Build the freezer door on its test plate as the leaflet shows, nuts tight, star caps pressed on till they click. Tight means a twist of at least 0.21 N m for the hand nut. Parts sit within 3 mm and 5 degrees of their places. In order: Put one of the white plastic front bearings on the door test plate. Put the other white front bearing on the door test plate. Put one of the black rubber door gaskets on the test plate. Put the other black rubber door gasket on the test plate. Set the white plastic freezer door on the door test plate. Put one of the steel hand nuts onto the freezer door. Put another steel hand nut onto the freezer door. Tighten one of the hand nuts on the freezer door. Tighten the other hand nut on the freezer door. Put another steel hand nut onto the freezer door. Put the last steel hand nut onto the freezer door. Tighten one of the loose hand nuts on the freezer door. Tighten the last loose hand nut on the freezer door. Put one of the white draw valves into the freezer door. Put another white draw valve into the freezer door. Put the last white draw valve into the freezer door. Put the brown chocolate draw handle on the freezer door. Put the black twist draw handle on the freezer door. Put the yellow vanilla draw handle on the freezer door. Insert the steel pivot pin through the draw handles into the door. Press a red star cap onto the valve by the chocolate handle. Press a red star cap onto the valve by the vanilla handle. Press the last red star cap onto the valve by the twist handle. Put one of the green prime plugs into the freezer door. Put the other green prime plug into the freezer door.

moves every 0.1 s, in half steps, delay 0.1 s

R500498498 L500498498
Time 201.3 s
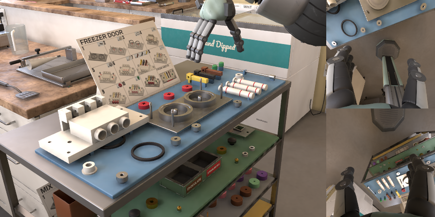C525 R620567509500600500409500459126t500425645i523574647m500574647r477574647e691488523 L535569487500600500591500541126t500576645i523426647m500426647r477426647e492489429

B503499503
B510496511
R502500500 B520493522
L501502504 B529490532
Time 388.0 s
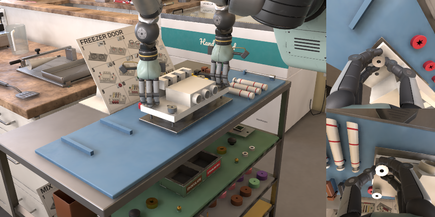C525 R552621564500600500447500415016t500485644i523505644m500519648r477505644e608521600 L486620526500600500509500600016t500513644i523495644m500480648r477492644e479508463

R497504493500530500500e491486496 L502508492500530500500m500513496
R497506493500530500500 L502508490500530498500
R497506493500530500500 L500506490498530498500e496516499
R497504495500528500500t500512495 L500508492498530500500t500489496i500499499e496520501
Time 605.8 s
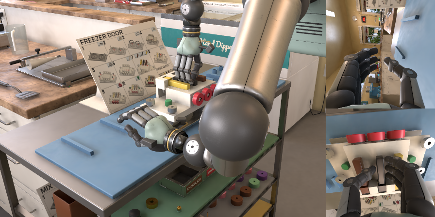C525 R520608543495600494433493426022t500480645i523519647m500519646r477519646e579500581 L473611465425500566500600500014t500517645i523485647m500485647r477485647e523562363

Ri500501500m500501500
hold
R502496498
R502478500
R500460498t500498500i500502500m500502500r500502500e503472495
R487466483500498500500e488476481
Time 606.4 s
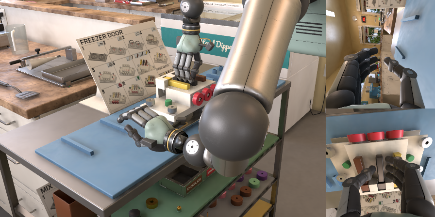C525 R520604543495600495433493426023t500479645i523520647m500520646r477520646e580497581 L473611465425500566500600500014t500517645i523485647m500485647r477485647e523562363

R475480466500496500500
R473492463500496500500
R478498470500496500500
R486500480
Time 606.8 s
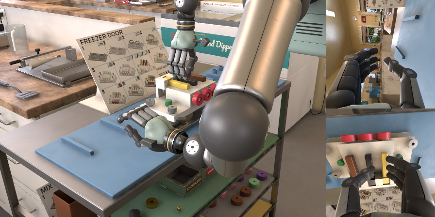C525 R514601537496600494435493424026t500478645i523521647m500521647r477521646e575496577 L473611465425500566500600500014t500517645i523485647m500485647r477485647e523562363

R496500489
R501500496
hold
hold
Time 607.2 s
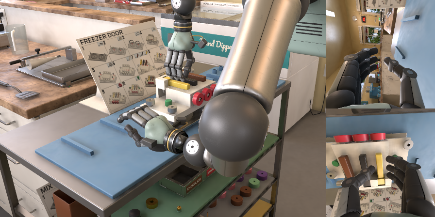C525 R513601535496600494436493424026t500478645i523521647m500521647r477521646e573496574 L473610465425500566500600500014t500517645i523485647m500485647r477485647e523562363

hold
R504510501
R506524501
R504526501
R502522500
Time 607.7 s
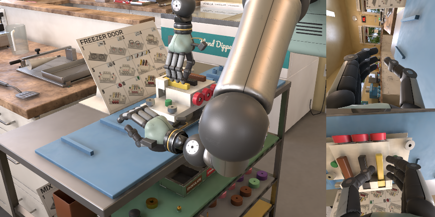C525 R513605535496600494436493424026t500478645i523521647m500521647r477521646e572499574 L473611465425500566500600500014t500517645i523485647m500485647r477485647e523562363

R502518500
R502510500
R502504500
hold
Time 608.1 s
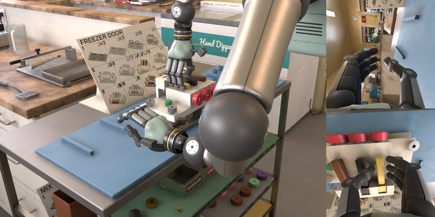C525 R512608535496600494436493424026t500478645i523521647m500521647r477521646e571501574 L473611465425500566500600500014t500517645i523485647m500485647r477485647e523562363

hold
Rt500502500i500498500m500498500r500499500
Rt500505500i500495500m500495500r500495500
hold
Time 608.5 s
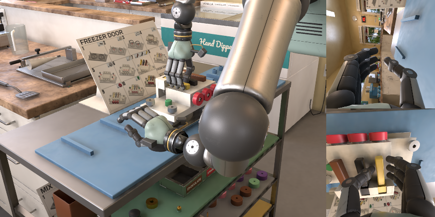C525 R512609535496600494436493424024t500478645i523520647m500520647r477521646e571501574 L473611465425500566500600500014t500517645i523485647m500485647r477485647e523562363

Rt500504500i500495500m500495500r500495500
Ri500499500m500499500r500499500
Rt500505498i500497499m500498499r500498499
Rt500505498m500498499
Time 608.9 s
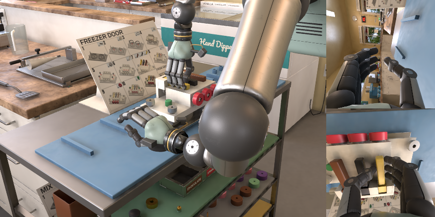C525 R512609535496600494436493424016t500482645i523516647m500516647r477516647e571501574 L473611465425500566500600500014t500517645i523485647m500485647r477485647e523562363

R500498498502504500500t500505498i500497499m500497499r500498499
R499496496502506502500
R499496496500504502500
Rt500503499m500498500
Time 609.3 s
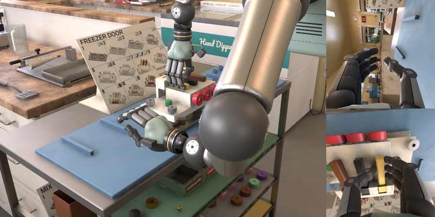C525 R512608534495600495434493426015t500483644i523516646m500516646r477516646e571501574 L473611465425500566500600500014t500517645i523485647m500485647r477485647e523562363

Rt500501500i500499500m500499500r500499500
Rt500499500i500501500m500501500r500501500
hold
Rt500499500i500501500m500502500r500502500
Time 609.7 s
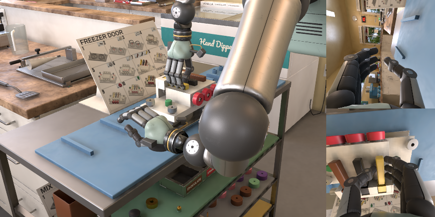C525 R512608534495600495433493426017t500482645i523517647m500516646r477516646e571501574 L473611465425500566500600500014t500517645i523485647m500485647r477485647e523562363

Ri500501500r500502500
Rt500499500i500502500m500502500
hold
hold
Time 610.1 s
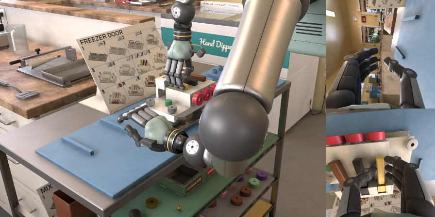C525 R512608534495600495433493426020t500480645i523519647m500519647r477518646e571501574 L473611465425500566500600500014t500517645i523485647m500485647r477485647e523562363

Rt500499500i500501500m500501500r500501500
Rt500499500
Rt500499500
Rt500499500
R504496501r500501501
R504476501e501482496
R505454505t500498500i500502500m500502500r500502500e508468500
R515444526502500498500t500495500i500505500m500505500r500505500e522462511
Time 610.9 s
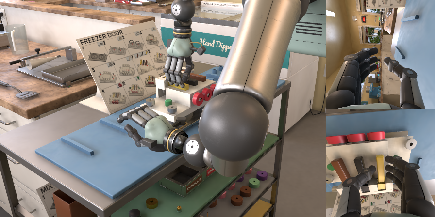C525 R512603535495600495433493426023t500479645i523519647m500519647r477520647e572498574 L473610465425500566500600500014t500517645i523485647m500485647r477485647e523562363

R527442553t500491500i500508500m500509500r500508500e536460522
R535438582503500497500t500489500i500511500m500511500r500510500e550454532
R541434598505500495500t500488500i500512500m500511500r500511500
R538438595505500495500t500488500i500512500m500511500r500512500
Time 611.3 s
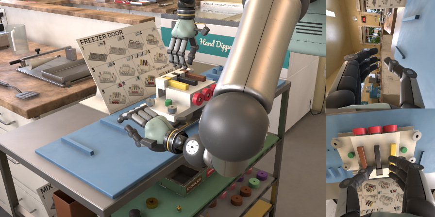C525 R519590551497600498433496426044t500469645i523530647m500530647r477530647e583488581 L473610465425500566500600500014t500517645i523485647m500485647r477485647e523562363

R531446579t500488500i500511500m500511500r500512500
R524460557503500497500t500490500i500509500m500510500r500509500
R519474535m500506500
R512484521502500498500r500503500
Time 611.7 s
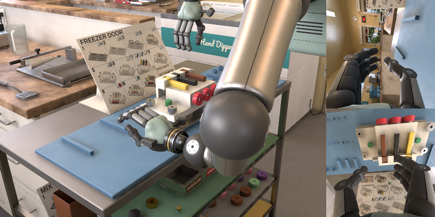C525 R524581564499600500433499426067t500457645i523542647m500542647r477541647e592482584 L473610465425500566500600500014t500517645i523485647m500485647r477485647e523562363

R507490514
hold
hold
R504498501
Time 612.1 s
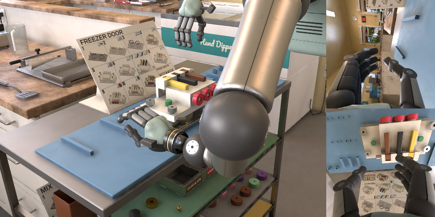C525 R524580566499600500433500426069t500456645i523542647m500542647r477543647e593482584 L473611465425500566500600500014t500517645i523485647m500485647r477485647e523562363

hold
R505500497t500502500i500498500m500498500r500498500
R507514487t500505500i500495500m500495500r500495500
R511532478498498502500t500509500i500492500m500492500r500492500e495514503
R516554465495498503500t500511500i500490500m500489500r500490500e494526509
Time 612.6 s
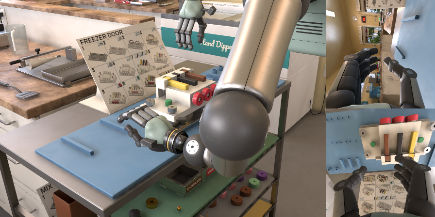C525 R525584563499600500434499425061t500460645i523538647m500538647r477539647e592483585 L473611465425500566500600500014t500517645i523485647m500485647r477485647e523562363

R518568459495500505500t500512500i500489500m500488500r500489500
R517564461495498505500t500512500i500488500m500488500r500488500
R513554468497498505500i500492500m500493500r500492500
R511536478497500503500t500504499i500498499m500498499r500497499
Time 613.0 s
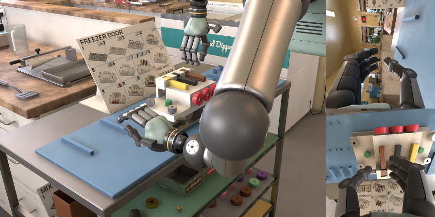C525 R528597555496600497434495425035t500472645i523526647m500525647r477526647e590492587 L473611465425500566500600500014t500517645i523485647m500485647r477485647e523562363

R510524484t500501500i500499500m500499500r500498500
R507516489t500504500i500496500m500496500r500496500
R504510493500500502500t500503500i500498500m500499500r500499500
Rt500501500m500499500r500499500
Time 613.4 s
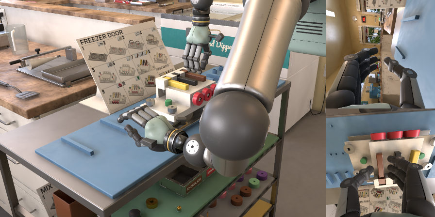C525 R529602552495600496434493425030t500476645i523523647m500523647r477523647e590495588 L473611465425500566500600500014t500517645i523485647m500485647r477485647e523562363

R504500501t500501500
Rt500503499i500498500m500498500r500498500
Rt500501500i500499500m500499500
R502500500t500502500r500499500
R504510501498498500500t500500501i500499500m500499500r500499500
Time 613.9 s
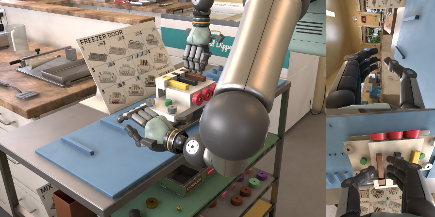C525 R529602553495600495434493425027t500477645i523522646m500522646r477522647e590495588 L473611465425500566500600500014t500517645i523485647m500485647r477485647e523562363

R504520501t500502500r500499500
R503522503t500499500
R504520501t500499500
R502516498t500499500e493506496
